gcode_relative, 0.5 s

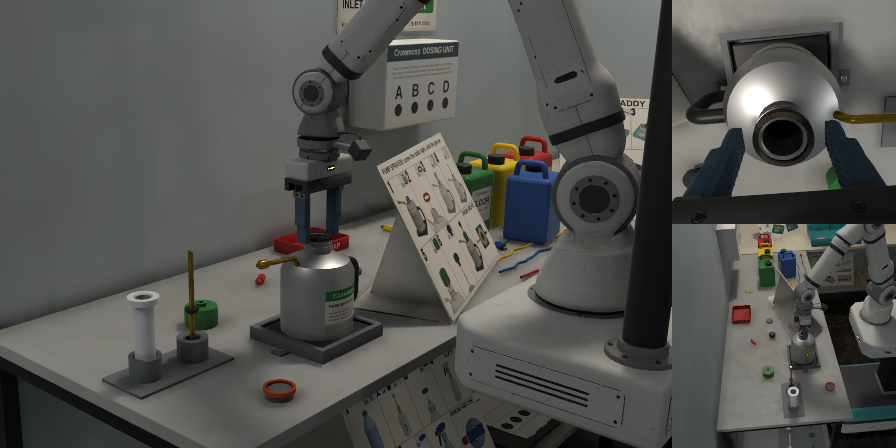R 455 137 942, 0 0 -100, 0 100 0, 61. Base. Camera -383 1139 1309, 60 -75 -26, -78 -63 2

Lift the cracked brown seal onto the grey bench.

G91 G1 X1.6 Y-0.4 Z0.8 A0.0 B0.0 C0.0 S35.1
